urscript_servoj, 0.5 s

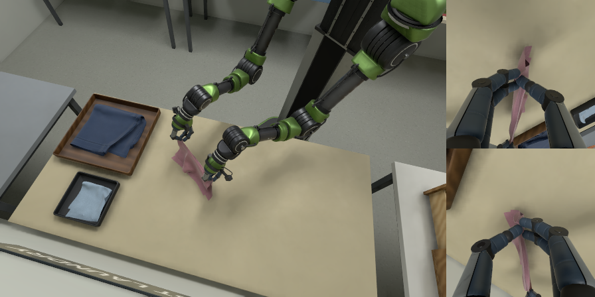R joints -12 24 89 -12 -63 -165, 700 -117 108, 19 0 -98, -98 4 -19, 0, tips 0 -5 141, 12 6 145, -12 9 143. L joints -12 24 88 -11 -62 -166, 703 117 110, 19 0 -98, 98 3 19, 0, tips 0 1 144, 12 -9 146, -12 -8 145. Torso joints 607. Base. Camera 891 401 1016, -30 -36 -88, -80 60 3
servoj([-0.2083, 0.4135, 1.5463, -0.2118, -1.0959, -2.8783]) # right
rq_move(255) # right
set_thumb([0.000, -0.005, 0.141]) # right
set_index([0.012, 0.006, 0.145]) # right
set_middle([-0.012, 0.009, 0.143]) # right
servoj([-0.2042, 0.4212, 1.5389, -0.1997, -1.0883, -2.8909]) # left
rq_move(255) # left
set_thumb([0.000, 0.001, 0.144]) # left
set_index([0.012, -0.009, 0.146]) # left
set_middle([-0.012, -0.008, 0.145]) # left
set_torso([0.607])
set_base([0.000, 0.000, 0.0000])

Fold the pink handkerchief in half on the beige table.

servoj([-0.2380, 0.2330, 1.6825, -0.2826, -0.9524, -2.8155]) # right
set_thumb([0.000, 0.013, 0.131]) # right
set_index([0.012, -0.011, 0.135]) # right
set_middle([-0.012, -0.004, 0.137]) # right
servoj([-0.2261, 0.2376, 1.6827, -0.2544, -0.9463, -2.8356]) # left
rq_move(254) # left
set_thumb([0.000, -0.023, 0.128]) # left
set_index([0.012, 0.011, 0.136]) # left
set_middle([-0.012, 0.011, 0.136]) # left
set_base([0.000, 0.000, -0.0006])
